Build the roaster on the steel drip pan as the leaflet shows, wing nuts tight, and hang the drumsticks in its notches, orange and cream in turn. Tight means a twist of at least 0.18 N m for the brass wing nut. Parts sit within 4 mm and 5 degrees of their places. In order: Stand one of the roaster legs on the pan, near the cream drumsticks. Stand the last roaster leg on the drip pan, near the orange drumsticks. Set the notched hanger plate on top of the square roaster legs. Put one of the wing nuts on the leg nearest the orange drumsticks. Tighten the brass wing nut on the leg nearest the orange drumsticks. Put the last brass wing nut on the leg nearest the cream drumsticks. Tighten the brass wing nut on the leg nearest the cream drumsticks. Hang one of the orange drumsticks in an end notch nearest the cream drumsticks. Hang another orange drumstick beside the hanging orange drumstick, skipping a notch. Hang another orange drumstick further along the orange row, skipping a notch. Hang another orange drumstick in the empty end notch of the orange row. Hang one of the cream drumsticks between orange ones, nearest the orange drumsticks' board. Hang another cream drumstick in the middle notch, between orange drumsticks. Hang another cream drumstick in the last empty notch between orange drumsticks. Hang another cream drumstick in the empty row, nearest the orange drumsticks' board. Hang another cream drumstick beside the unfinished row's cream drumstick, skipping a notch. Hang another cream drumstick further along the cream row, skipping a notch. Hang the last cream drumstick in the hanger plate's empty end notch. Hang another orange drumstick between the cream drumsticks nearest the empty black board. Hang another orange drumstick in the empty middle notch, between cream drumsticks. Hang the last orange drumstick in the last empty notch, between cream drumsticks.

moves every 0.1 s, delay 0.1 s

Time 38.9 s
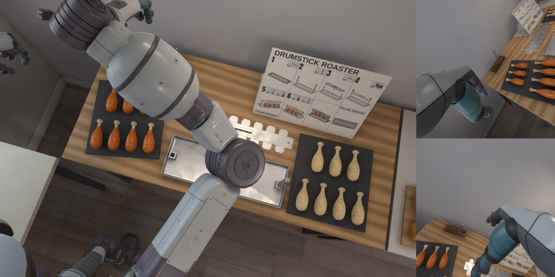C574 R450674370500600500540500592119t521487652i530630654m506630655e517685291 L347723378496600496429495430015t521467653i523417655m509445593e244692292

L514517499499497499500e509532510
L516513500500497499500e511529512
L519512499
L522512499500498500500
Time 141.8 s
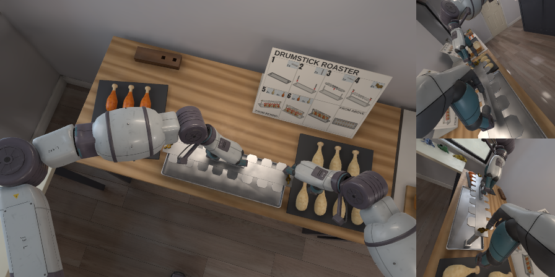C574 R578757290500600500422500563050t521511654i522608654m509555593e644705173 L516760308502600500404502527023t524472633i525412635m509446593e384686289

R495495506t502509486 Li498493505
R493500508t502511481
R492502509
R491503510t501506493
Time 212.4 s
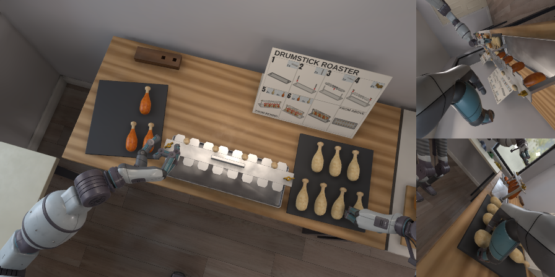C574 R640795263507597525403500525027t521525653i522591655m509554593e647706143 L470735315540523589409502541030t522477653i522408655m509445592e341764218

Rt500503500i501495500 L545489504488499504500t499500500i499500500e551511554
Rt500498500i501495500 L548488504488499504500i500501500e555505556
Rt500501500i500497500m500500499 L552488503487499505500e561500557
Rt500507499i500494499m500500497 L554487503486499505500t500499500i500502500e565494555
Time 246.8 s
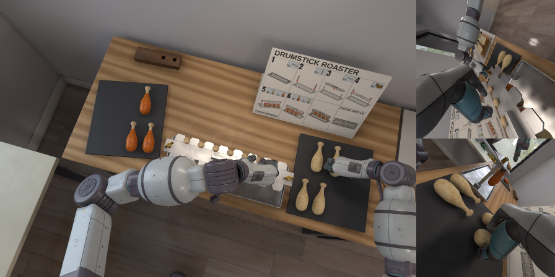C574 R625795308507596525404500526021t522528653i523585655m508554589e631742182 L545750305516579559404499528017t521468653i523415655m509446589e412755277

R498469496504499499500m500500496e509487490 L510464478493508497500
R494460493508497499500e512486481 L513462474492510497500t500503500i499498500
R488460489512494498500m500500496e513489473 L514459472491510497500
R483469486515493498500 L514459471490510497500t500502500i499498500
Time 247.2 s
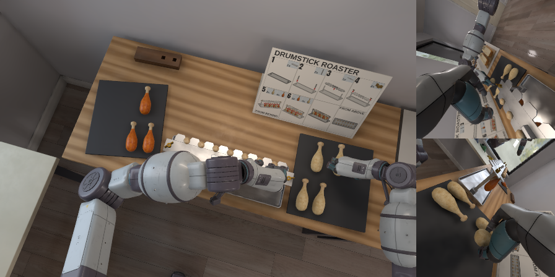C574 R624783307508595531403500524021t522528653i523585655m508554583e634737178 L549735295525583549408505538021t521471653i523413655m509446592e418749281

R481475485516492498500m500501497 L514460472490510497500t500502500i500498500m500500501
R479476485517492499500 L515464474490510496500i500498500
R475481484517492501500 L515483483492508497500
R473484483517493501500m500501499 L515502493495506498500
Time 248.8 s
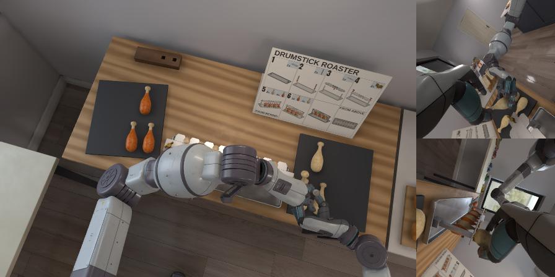C574 R576754279477523595403496477022t522528653i523585655m508556579e629751125 L562722281539588527418520553025t521473653i522410655m509446593e432746283

R476486487514494502500e465546496
R481479494511495501500
R488477501506497501500
R495483505
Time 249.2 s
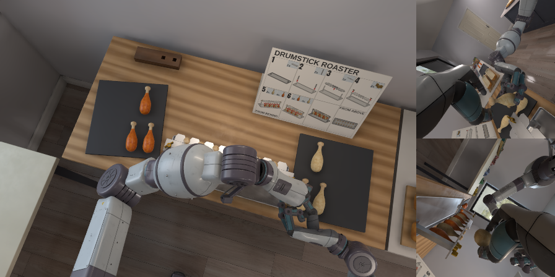C574 R566746273468502595405500468022t522528653i523585655m508556579e617767123 L562722281539588527418520554025t521473653i522410655m509446593e432746283

R498491504
hold
R500499500501500500500
hold
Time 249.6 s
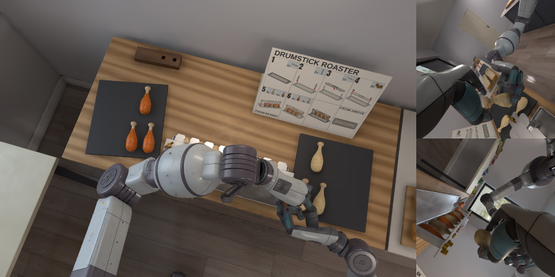C574 R564742274468501595405499468022t522528653i523585655m508556579e618767125 L562722281539588527418520553025t521473653i522410655m509446593e432746283

hold
Lt500499500i500501500
Lt500496500i500504500
Lt500498500i500503500m500500499
Lt500500501i500501500m499500500
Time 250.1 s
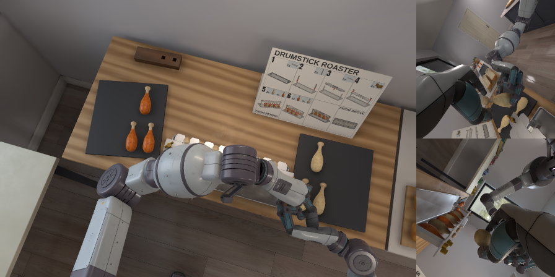C574 R564742274468500595405500468022t522528653i523585655m508556579e617767125 L562722281539588527418520553021t521471653i522413655m509446593e432746283

Lt500498500i500502500
Li500503500m500500499
Lt500499500i500501500m500499500
Lt500498500i500502500
Lt501494499i501506499m500500498
Lt500498500i500503500m500500501
Lt500497500i501504500m500500501
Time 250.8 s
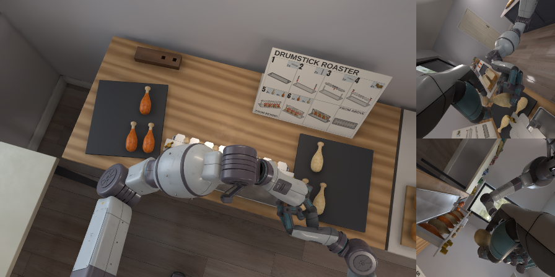C574 R564742274468500595405500468022t522528653i523585655m508556579e617767125 L562722281539588527418520553016t522468653i523417655m508445592e432746283

Lt499498501
L500501500i500504500
Lt500496500i500504500
Lt500495500i500504500
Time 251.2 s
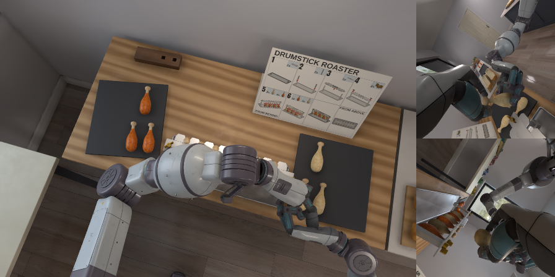C574 R564742274468500595405500468022t522528653i523585655m508556579e617767125 L562722281539588527418520553011t521465653i524421655m508445593e432746283

Lt500499500i500499500
Lt500496499i500504499m500500499
Lt501491497i501509497m500501496
Lt501488497i502512497
Rt500508498i501491498 Lt501489497m500500496
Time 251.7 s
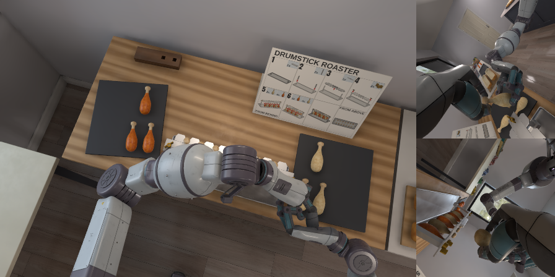C574 R564742274468500595405500468022t522528653i523585655m508556579e617767125 L562722281539588527418520553007t521462653i524423654m508446590e432746283

Rt500503500i500497500 Lm500500496
R501499499t500499500i500501500 Lm500500496
Lm500500496
R501499498t500499500i500501500
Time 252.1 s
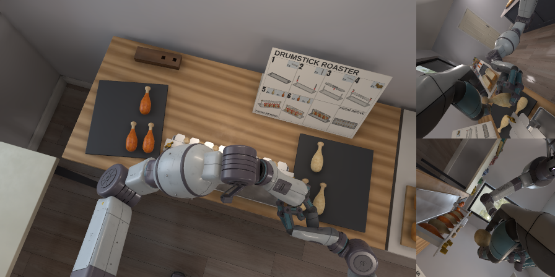C574 R564742274468500595405500468024t522527653i522587655m508556579e617767125 L562722281539588527418520553007t522462653i524423655m509446586e432746283

R502499492t500499500 Lm500500496
R505499484t500497500i499503500e493504485
R511501473498501500500t500494500i499508499m500499504e487507475 L500499499m500500496
R515502468496501500500t500493500i499509499m500500507e488501468 L499499499
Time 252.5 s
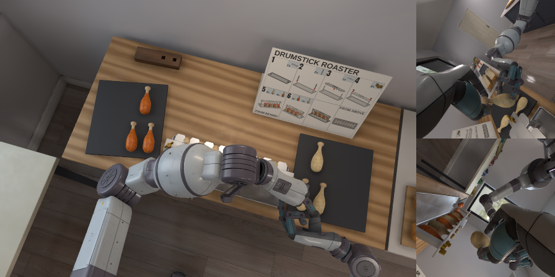C574 R566741269468500595405499468027t522525653i522589655m508556579e616768122 L562722281539588527418520553007t521462653i524423655m509446581e432746283

R510501478t500495500m500500507e494497478 L493501500m500499498
R505502494498501500500t500501500i500501500m500500508 L484506502501500501500
R507507510493503499500t499500500i500500501m500499506 L470514505502500501500
R512510520486505499500t500501500m500499505 L458516507504500501500
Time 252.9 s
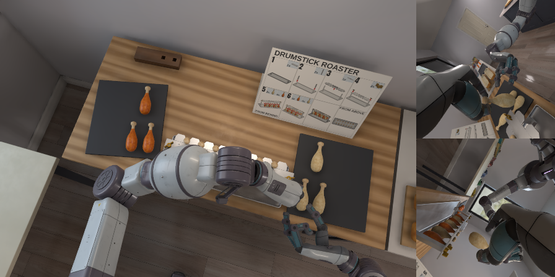C574 R570743262470505595405498470035t522520653i521596654m508555589e613767113 L557724281538588528418519554007t521462653i524423655m509445579e429747282

R516513523483506499500t500499500e533464515 L451519506504500501500
R517513523483506499500m500500502e533461518 L450520505504500501500
R518512523483506499500e531461521 L451519505504500502500
R518511524482507500500t500501500i500499499e528463525 L452518506504500502500
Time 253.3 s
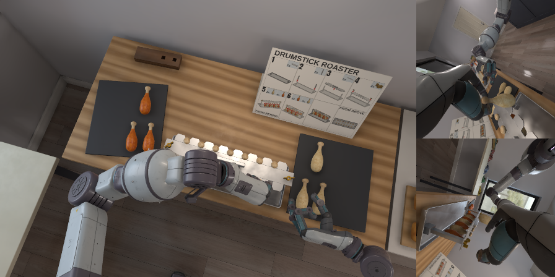C574 R578749272478529593403493479035t521520653i521596655m508554593e626754119 L536732284537586534417514555007t521462653i524423655m509445579e408752278

R517513524482507499500e524467527 L451518506504500502500
R516514524483507499500e519473528 L450518506503500502500
R516513523483507499500e513481531 L450517506503500502500
R517513523483507499500e508489533 L450518506504500501500
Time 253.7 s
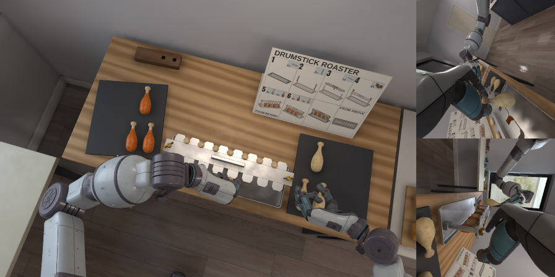C574 R585756283487553584401489491034t521521653i521595654m508554593e636741131 L514740287535585539417509555007t521462653i524423655m509445579e385754270

R517513524483507499500t500504500i500497500m500500499 L450518506504500501500
R515513524482506499500t500501500i500499500m500501500 L449520507504500502500
R515513525482506499500t500502500i500498500m500500499 L449521507504500502500
R517513526482507499500t500499500i500501500m500500501 L451521508504500502500
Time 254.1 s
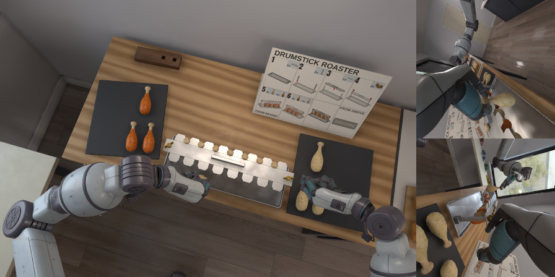C574 R593762292495573568401490503031t521523653i521594654m508554592e638738146 L492748290534583545417504556007t521462653i524423655m509445579e361752256

R517514526483507499500 L456521510504500501500
R517514526483507498500i500500501 L464520512503500501500
R517515527482507498500 L480516513502500501500
R518516527483507499500i500499500 L496509514
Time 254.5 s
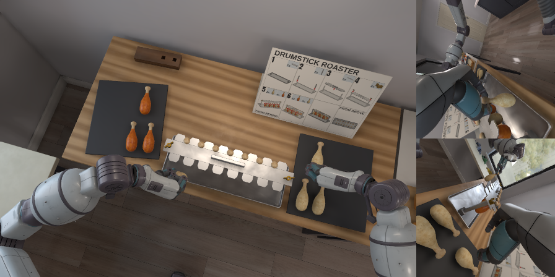C574 R601769303502588547401494515032t521522653i522595655m509554593e636740165 L474757295533581549417500556007t521462653i524423655m509445579e342745241

R518521526484506499500 L502505509
R516524522485505499500
R509521513491504499500
R502517503
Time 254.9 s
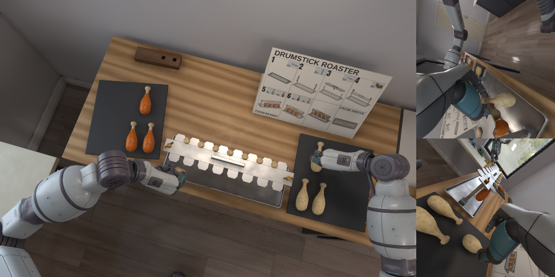C574 R608779312505597526403498524032t521522653i522594655m509554593e630740185 L475759298532581549417499556007t521462653i524423655m509445579e342746241

R499510498
hold
R500501500
hold
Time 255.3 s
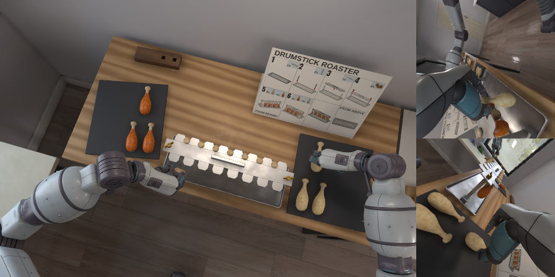C574 R608782312506597525403499525032t521522653i522594655m509554593e629742186 L475759297533581549417499556007t521462653i524423655m509445579e342745241

L500500501
hold
R499502500 L500499504
R498508500500502499500 L500499511
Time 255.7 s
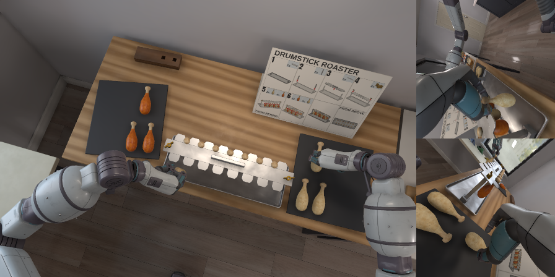C574 R608783312506597525403499525032t521522653i522594655m509554593e629742186 L475759298533581549417499556007t521462653i524423655m509445579e342746241

R496516500e501503496 L502500519
R496522500500502500500 L504501523
R497523500500502500500 L504502522
R499518500 L504501518
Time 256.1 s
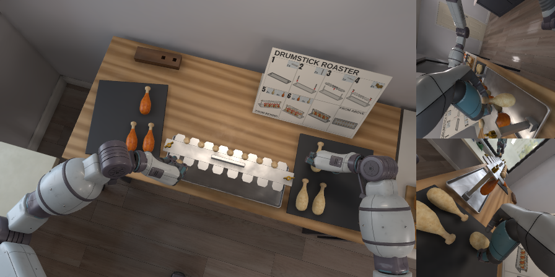C574 R607790312507597524404500528032t521522653i522594655m509554593e629743185 L476759306533581549417499556007t521462653i524423655m509445579e345747244

R499511500t500503500i500497500 L503502511t501495499i501506499
R500505500t500505500i500495500 Lt499500500i500501500
L500502501t500501500i500499500
R500500500t500504500i501495500
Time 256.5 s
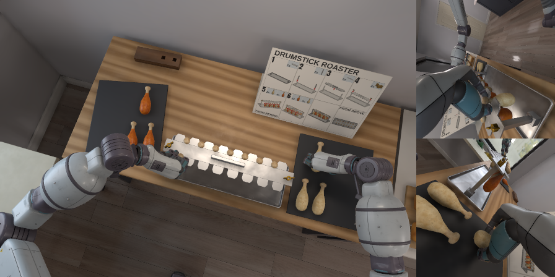C574 R607795312508597525404500529027t522525653i522590655m509554593e628746185 L477759310533581549417500556009t521463653i524422655m509445579e348748247

Rt500498500i501495500 L500502500t500501500i500499500
Li500498500
Ri500499500 L500498500t500505500i500494500m500500501
Rt500506499i500497499m500500499 L500491500t500506500i499493500m500502504
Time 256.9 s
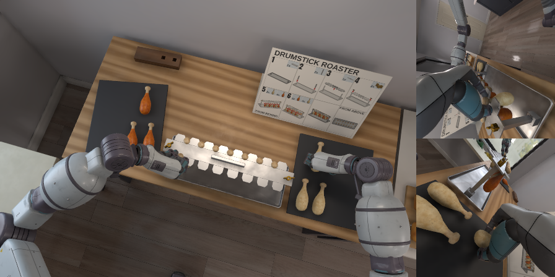C574 R606794312508597525404500529026t521524653i523586655m509554593e628746185 L477759310533581549417499556011t521464653i524421655m509445579e348749247

Rt501511499i501493499m500500496 L500481498t500504500m500502509
Rt501514498i501490498 L499472495t500501500i499498500m500502509
R500496500t500511498i501490498m500500496 L506470491499500500500m500500508
R500489500t500511498i501488497m500500496 L520473487498500500500m500500503
